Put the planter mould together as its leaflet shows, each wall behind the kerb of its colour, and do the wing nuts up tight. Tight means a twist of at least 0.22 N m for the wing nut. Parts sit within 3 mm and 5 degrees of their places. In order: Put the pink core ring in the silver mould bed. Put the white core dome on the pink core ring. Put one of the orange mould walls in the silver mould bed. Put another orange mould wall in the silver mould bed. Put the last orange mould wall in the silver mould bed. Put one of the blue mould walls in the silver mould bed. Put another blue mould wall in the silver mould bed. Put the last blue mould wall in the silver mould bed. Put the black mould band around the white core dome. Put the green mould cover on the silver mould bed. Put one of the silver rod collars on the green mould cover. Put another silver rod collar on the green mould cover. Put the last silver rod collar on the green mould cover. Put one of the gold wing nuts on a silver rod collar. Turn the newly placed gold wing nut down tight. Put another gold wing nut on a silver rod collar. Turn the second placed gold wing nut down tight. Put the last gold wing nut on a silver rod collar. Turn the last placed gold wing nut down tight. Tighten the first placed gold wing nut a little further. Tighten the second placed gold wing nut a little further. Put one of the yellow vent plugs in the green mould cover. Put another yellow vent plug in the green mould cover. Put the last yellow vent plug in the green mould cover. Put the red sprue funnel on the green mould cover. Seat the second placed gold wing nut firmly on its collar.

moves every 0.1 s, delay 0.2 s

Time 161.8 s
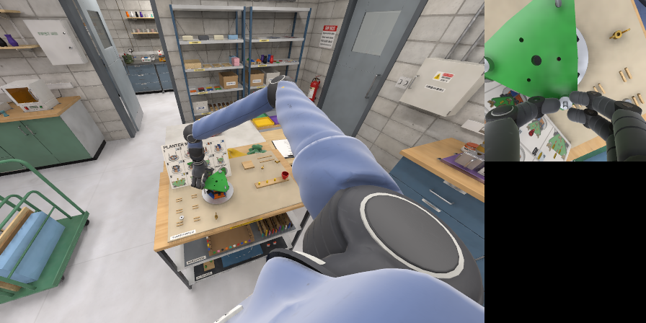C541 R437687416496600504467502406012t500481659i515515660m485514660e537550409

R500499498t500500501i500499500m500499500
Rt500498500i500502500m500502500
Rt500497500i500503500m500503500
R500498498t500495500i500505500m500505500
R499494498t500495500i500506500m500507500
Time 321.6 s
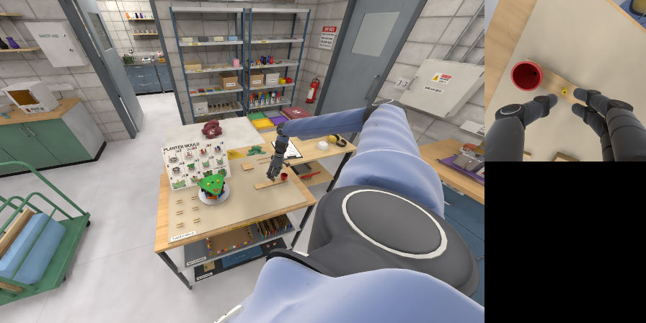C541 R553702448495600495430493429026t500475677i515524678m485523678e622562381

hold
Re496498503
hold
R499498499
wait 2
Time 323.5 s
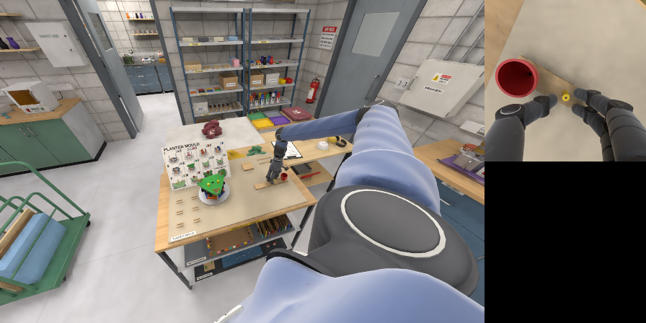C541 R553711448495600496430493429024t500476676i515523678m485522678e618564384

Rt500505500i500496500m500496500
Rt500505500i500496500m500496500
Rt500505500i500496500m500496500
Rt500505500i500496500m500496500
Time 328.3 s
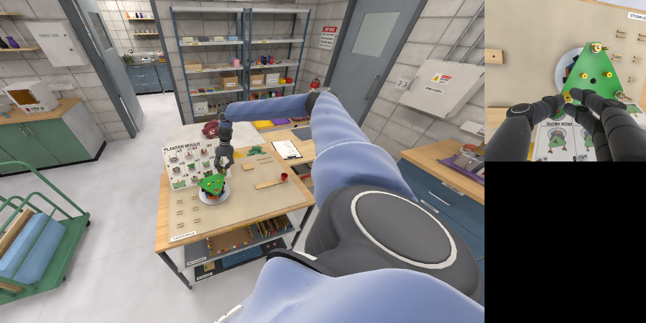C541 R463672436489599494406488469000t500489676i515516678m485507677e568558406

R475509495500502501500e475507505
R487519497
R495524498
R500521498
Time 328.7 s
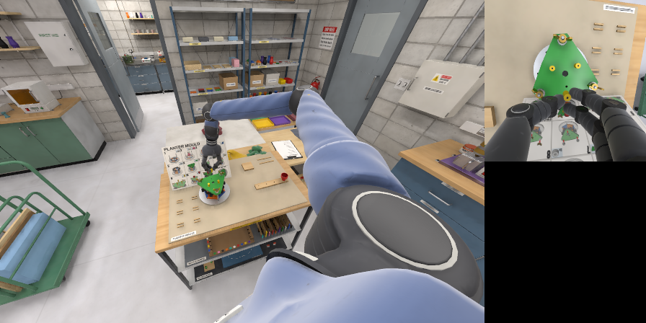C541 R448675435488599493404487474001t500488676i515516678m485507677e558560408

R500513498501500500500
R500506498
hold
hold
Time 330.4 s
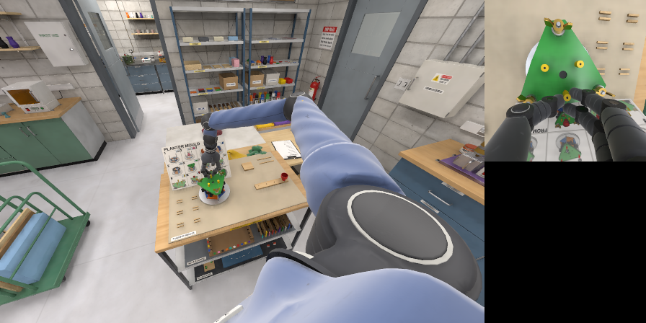C541 R448684434489599496404488474001t500488676i515516678m485507677e556564408

hold
R500499499
hold
hold
R500499498
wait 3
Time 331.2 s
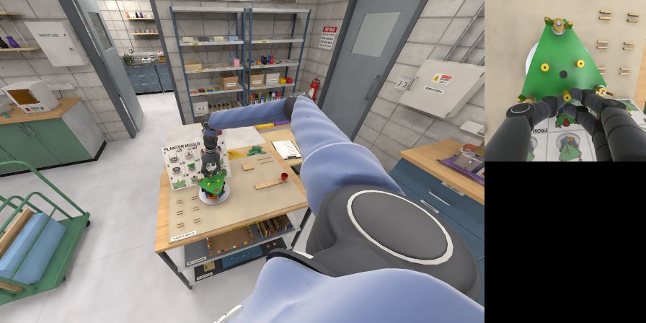C541 R448684435489599496404488474001t500488676i515516678m485507677e556564408

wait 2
R500501498
R500504498
R500505498
R500505498t500505498i500495499m500499500
R500503498t500505498
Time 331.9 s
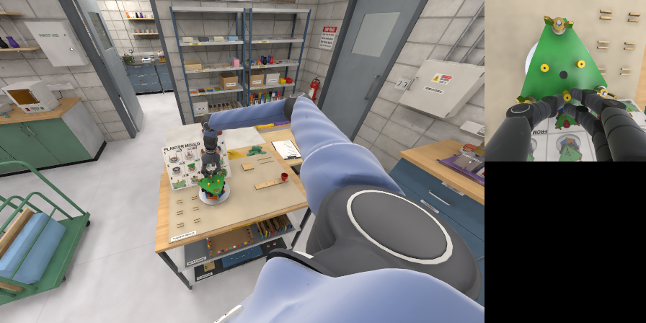C541 R448686434489599496404488474000t500489676i515514678m485507677e555565408

hold
Ri500496499m500499500
Rt500503499
Ri500495498
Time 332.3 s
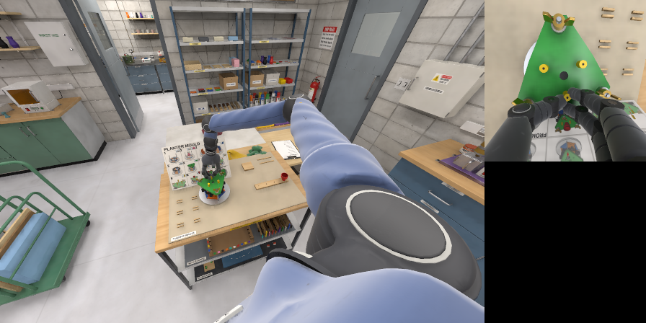C541 R448687434489599496404488474000t500492675i515513678m485507677e555566408

Rm500498499
Rt500503499i500496498m500499499
Rt500501500i500498500m500499500
Rt500499500i500499500m500501501
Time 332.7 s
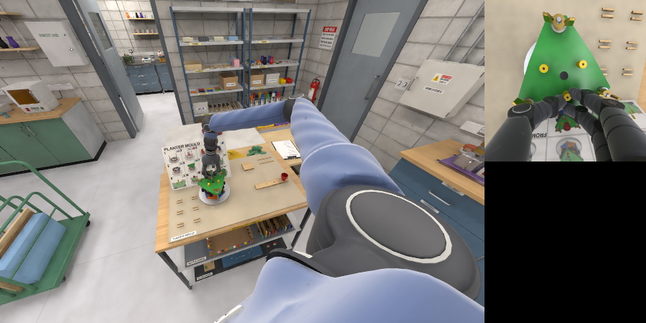C541 R448687434489599496404488474000t500491676i515515679m485506677e555566408

Rt500498500i500501500m500503501
Rt500496500i500503500m500505500
Rt500488500i500510499m500514500
Rt500487500m500514500
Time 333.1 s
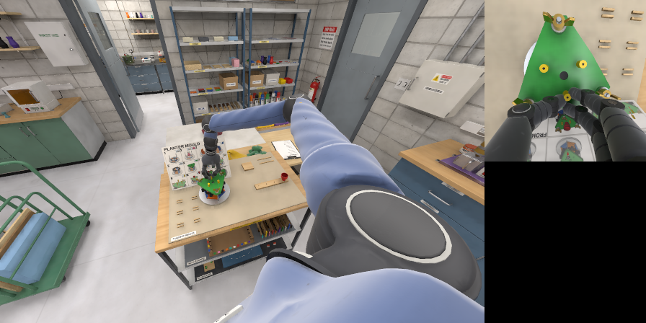C541 R448687434489599496404488474000t500489676i515516679m485508677e555566408

Rt500490501i500505500m500511501
Rt500493501m500506501
hold
hold
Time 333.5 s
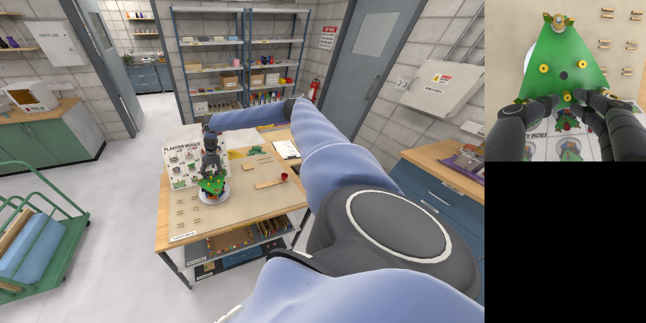C541 R448687435489599496404488474024t500477676i515524678m485522678e555566408

R500498499
R500495498
R500490498
R500486498
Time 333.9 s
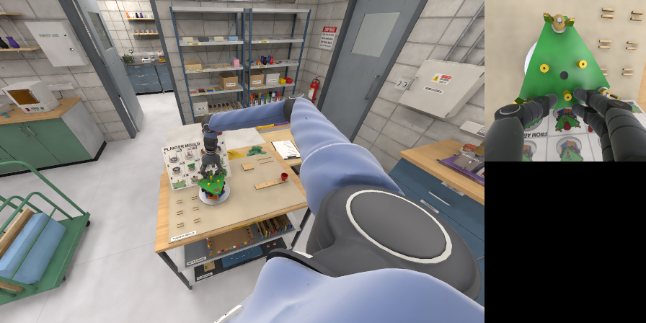C541 R448686434489599496404489474026t500475676i515524678m485523678e555566408

R499486498
R499488499
hold
R500497499
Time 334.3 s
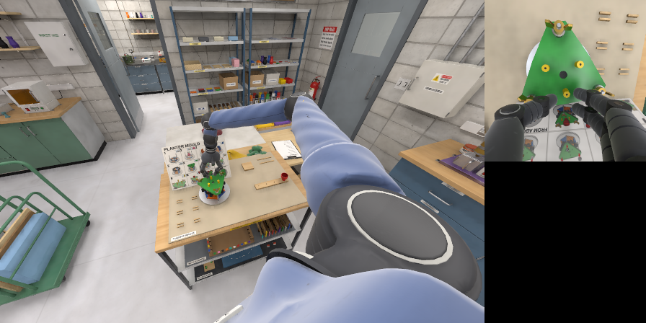C541 R448682434489599496404488474026t500474676i515524678m485523678e556564408

hold
hold
R503486499t500492500i500508499m500509500e502492500
R507476499t500483500i500517499m500517500
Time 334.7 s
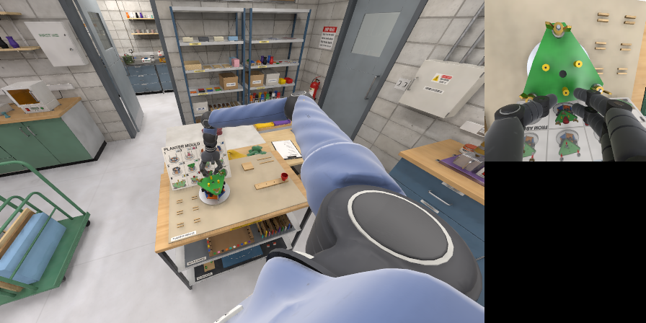C541 R448681434489599496404488474026t500474676i515524678m485523678e556564408

R516477500t500481500i500519500m500520500
R528487501
R541495505t500494500m500507500
R551502506500500499500
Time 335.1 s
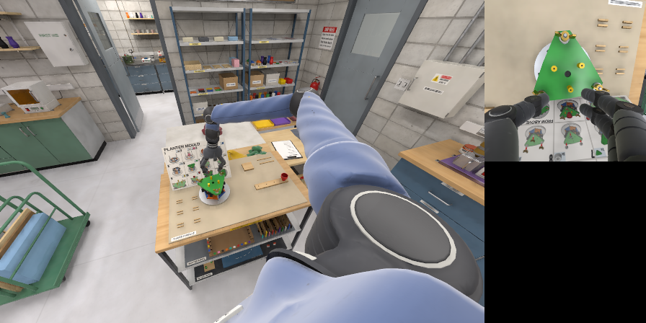C541 R457674436489599496404488473065t500455676i515543678m485543678e564560407

R557506507500500498500
R558506506501500498500i500501500e541500488
R559506506501500498500e540498487
R560506506501500498500e539501486
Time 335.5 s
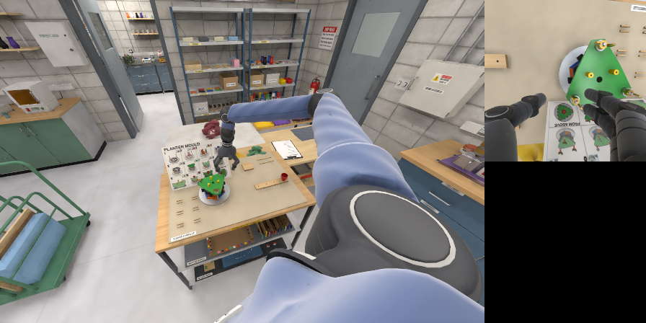C541 R482676439491600497404490473067t500454677i515544678m485544678e583559402

R560506507501500498500e537501485
R560507507501500498500e536501484
R559506507501500498500
R559507507501500498500
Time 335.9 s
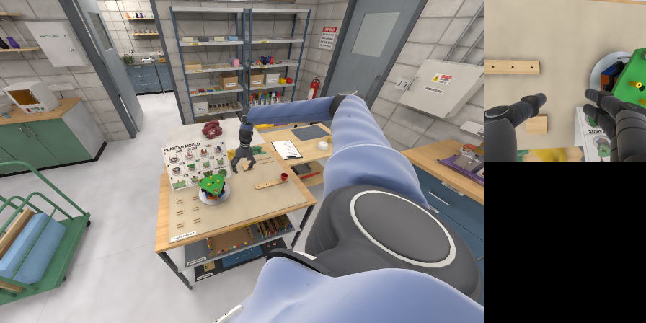C541 R505680443493600498404493473068t500454677i515544678m485544678e601559395

R559506507501500498500
R560506506501500497500
R560506506
R559506507501500498500
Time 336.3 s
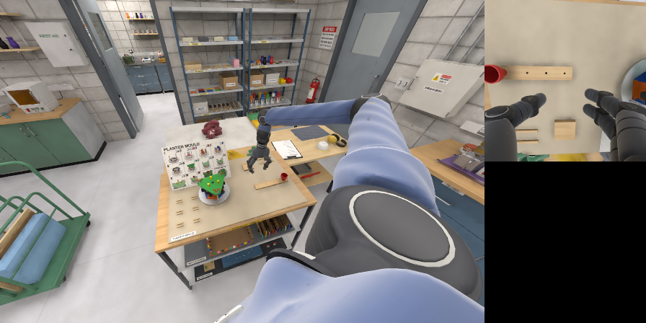C541 R531683447496600499404496473068t500454677i515544678m485544678e616559386

R560506507501500498500
R558506507501500498500
R553507505
R545508504
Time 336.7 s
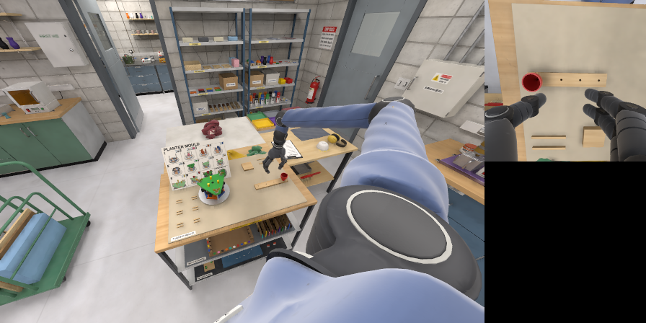C541 R560687451498600500404498473068t500454677i515544678m485544678e628559377

R531513503
R518517501501500499500
R508516500
R503512498
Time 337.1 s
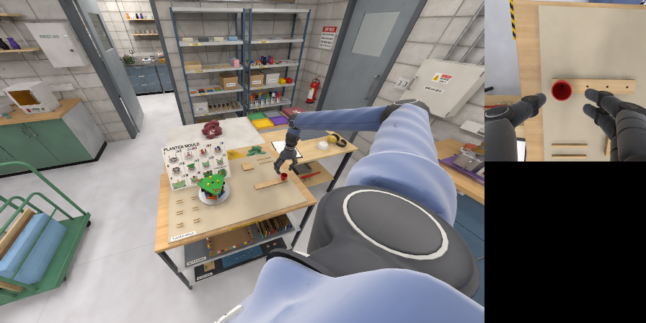C541 R572693453499600500404499473068t500454677i515544678m485544678e631560374

R500505498
hold
hold
hold
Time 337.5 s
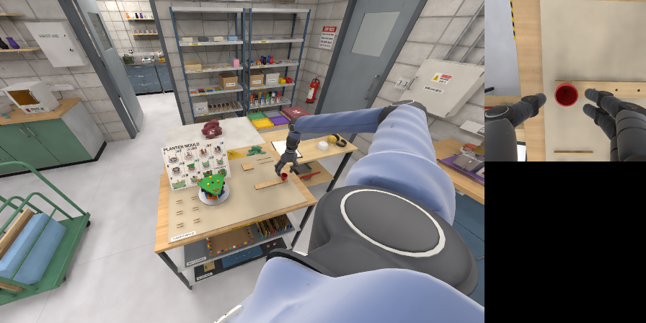C541 R573697453499600500404499473068t500454677i515544678m485544678e631560374

hold
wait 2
R499504499
R499511499
R500513499
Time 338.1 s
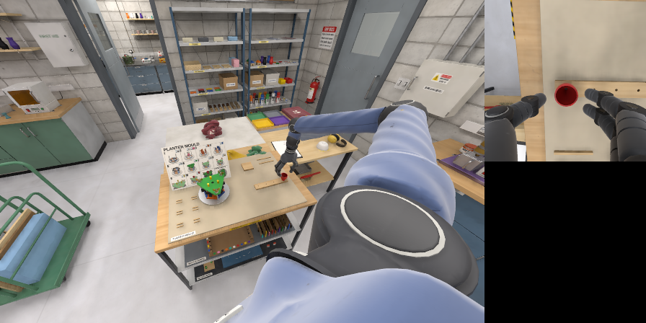C541 R573698453499600501404499473068t500454677i515544678m485544678e631561374

R500511499
R500509498e493501507
R500507498
hold
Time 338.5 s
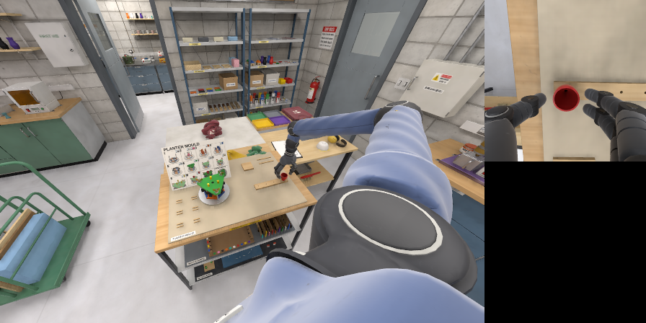C541 R572703453499600500404499473068t500454677i515544678m485544678e628561376

hold
R500498498
hold
Rt500504500i500496500m500496500
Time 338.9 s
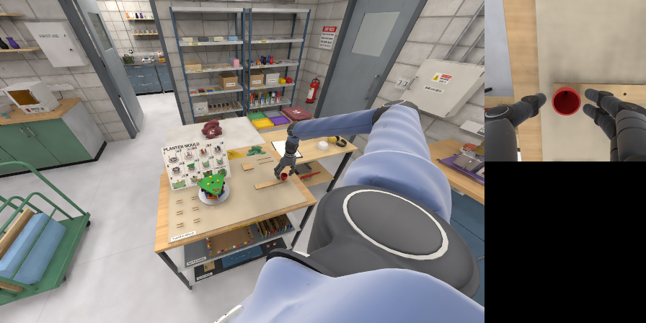C541 R573705453499600501404499473068t500454677i515544678m485544678e628561376

Rt500512500i500488500m500488500
Rt500512500i500488500m500488500
Rt500503500i500498500m500498500
Rt500504499i500496499m500496499
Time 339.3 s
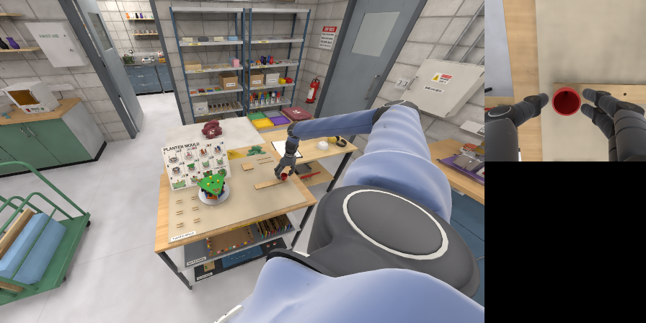C541 R573705453499600501404499473049t500463677i515535678m485535678e628561376

Rt500504500i500496500m500496500
Rt500504499i500497499m500496499
Rt500507499i500495499m500495499
Rt500511497i500492498m500492498
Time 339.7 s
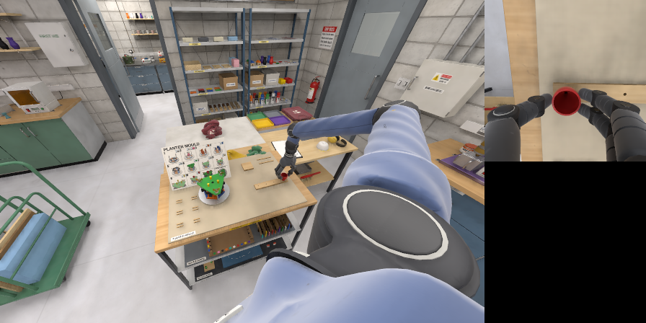C541 R573705453499600501404499473042t500467676i515532678m485532678e628561376

hold
Rt500511497i500490498m500490498
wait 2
R500489499i500491498
R500480499
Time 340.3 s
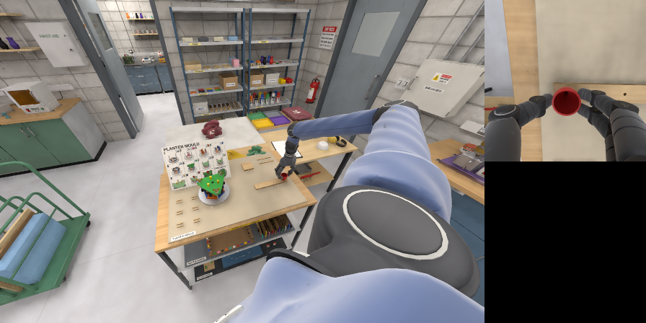C541 R573705453499600501404499473041t500468676i515531678m485532678e628561376

R500480498
R500484498
R500491498
hold
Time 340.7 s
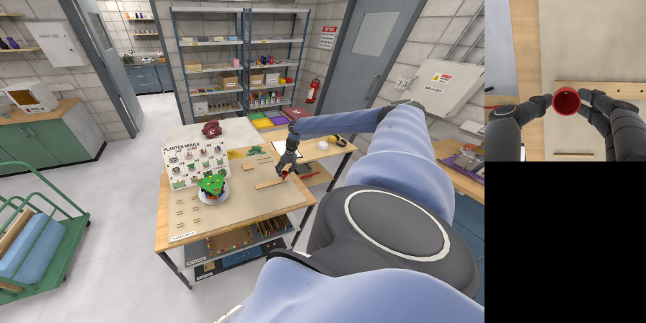C541 R573698453499600501404499473041t500468676i515531678m485532678e631560374

hold
hold
R493495497
R485491495500499500500
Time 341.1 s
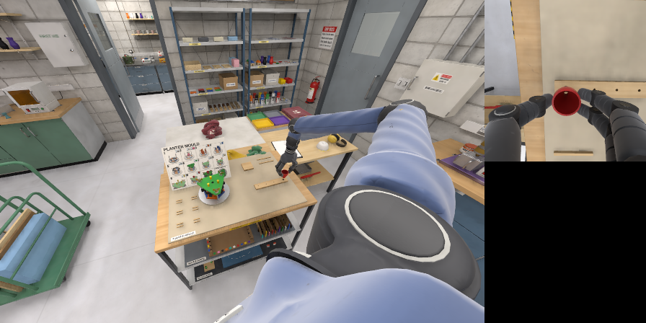C541 R572697453499600501404499473041t500468676i515531678m485532678e631560374

R472489493500497500500
R461487491500496500500
R450485489500494499500
R444483487499492500500
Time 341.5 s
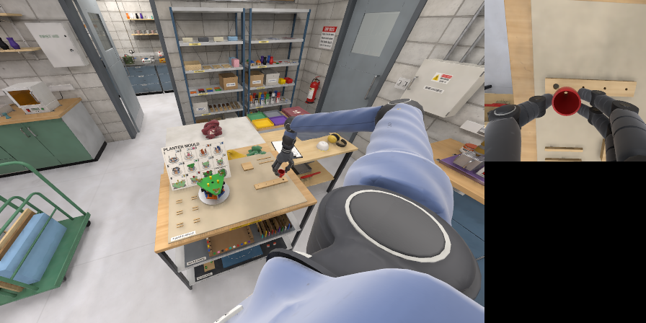C541 R561694450499600501405499469041t500468676i515531678m485532678e628560377

R440482486499491500500e473499520
R440482486500491500500e471496521
R440481486500490500500
R441481486499489500500
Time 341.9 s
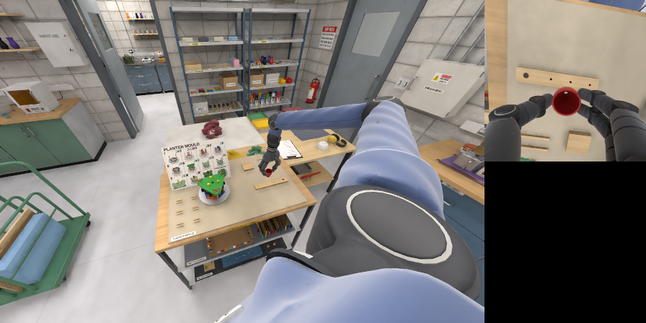C541 R533686444499600501410500456041t500468676i515531678m485532678e617559385

R440482486499488500500
R440482486500488500500e463497520
R440482486500489501500e461496520
R440481486500489501500e458495520
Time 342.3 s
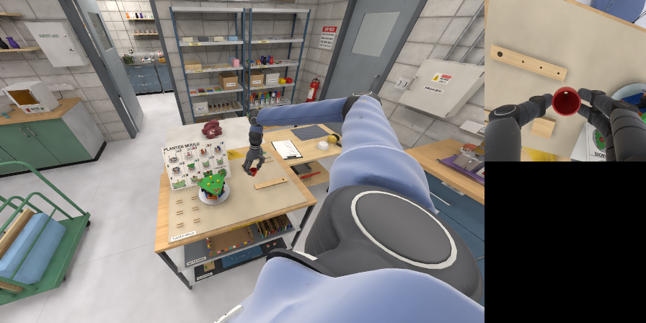C541 R510679439500600501419500442041t500468676i515531678m485532678e602558394

R440481486500489500500e454495520
R440482486500490500500e452496519
R440482486500490500500e452496517
R440482486500491501500e452492514
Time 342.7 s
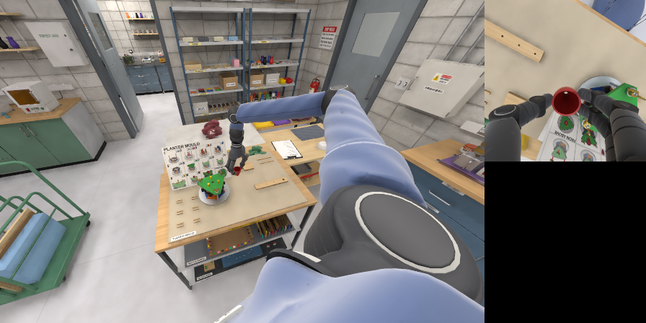C541 R481671433499600500430500428041t500468676i515531678m485532678e583555402

R443483486500493501500
R448485487500494500500e448472509
R458495489500495500500e454473506
R466501493
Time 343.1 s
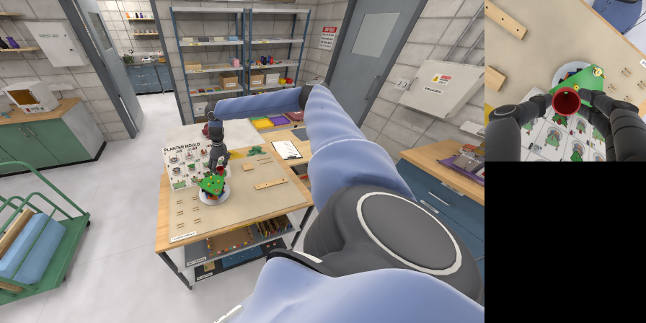C541 R460666428499600500438499422041t500468676i515531678m485532678e562549407

R481513495
R493523496
R498521498500499501500
R500514499
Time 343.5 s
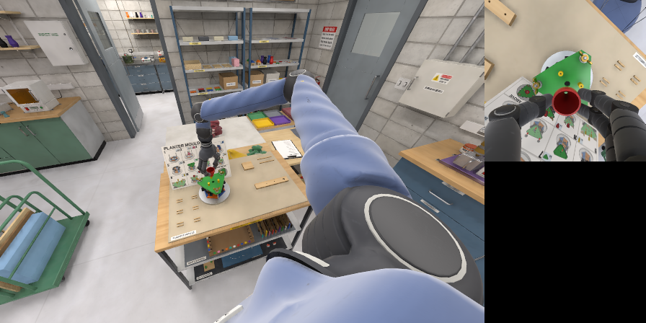C541 R450671426499600500440499420041t500468676i515531678m485532678e551547408

R500505498
hold
hold
R500499498
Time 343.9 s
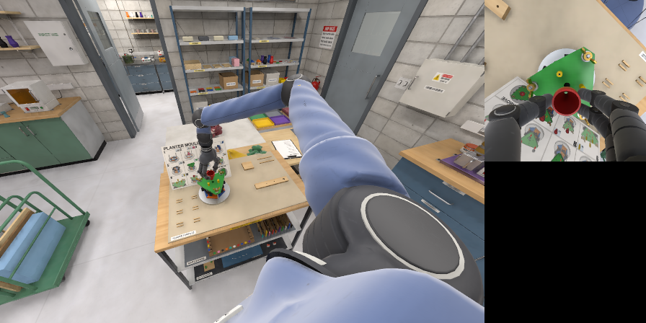C541 R450674426499600500440499420041t500468676i515531678m485532678e551549408

hold
hold
hold
hold
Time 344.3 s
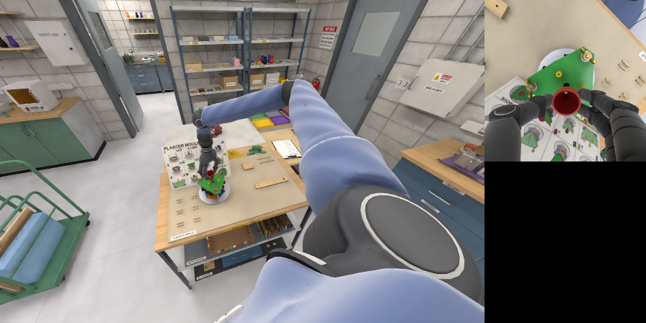C541 R450674426498600500440499420041t500468676i515531678m485532678e551549408

hold
R503498496
R506499493
R505502494
R503505496
R501506497
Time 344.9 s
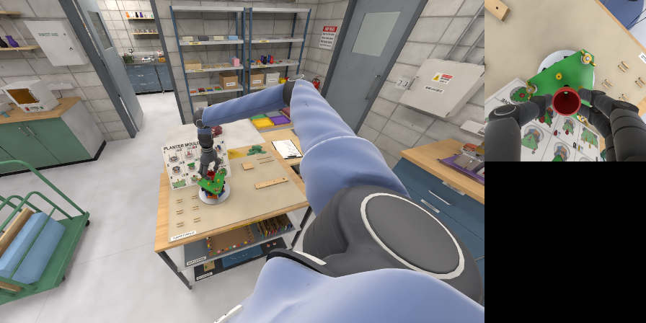C541 R452675425498600500440499420041t500468676i515531678m485532678e553550408

R500506498
R499506499
R500506498
R500504498
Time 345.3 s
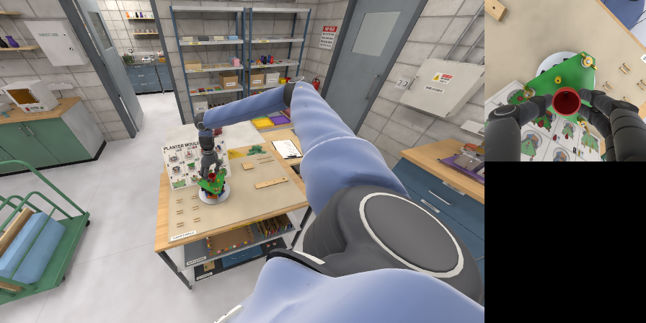C541 R452678425499600500440499420038t500469676i515530677m485530678e552551408

Rt500509498i500493499
Rm500492498
Rt500509498
Ri500493499m500492499
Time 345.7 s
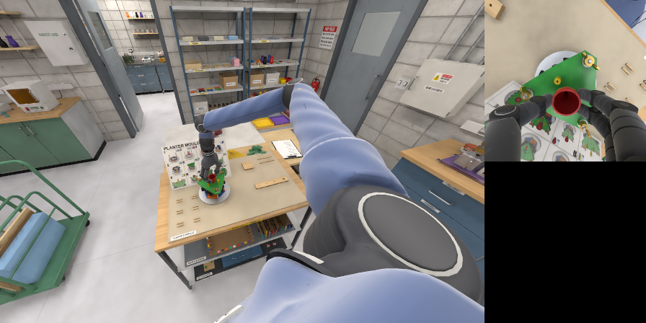C541 R452680425498600500440499420040t500468676i515531678m485531678e552552409

hold
Rt500507499i500495499m500494499
Rt500502499i500498499m500498499
R500498498t500499500i500501500m500501500
Rt500498500i500502500m500502500
R500498499t500497500i500503500m500503500
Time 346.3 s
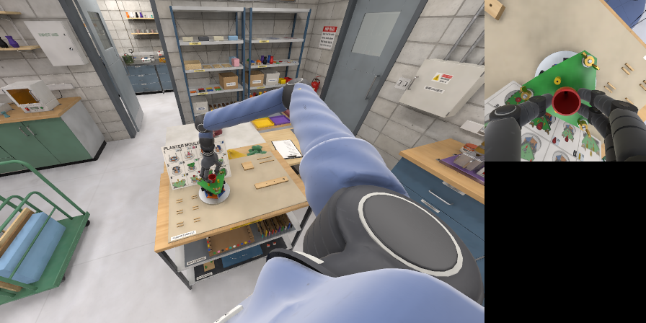C541 R452680425498600500440499420042t500467676i515531678m485532678e552552409

Rt500496500i500504500m500504500
R500497498t500489500i500512500m500512500
R500496498t500487500i500514500m500513500
R500494498
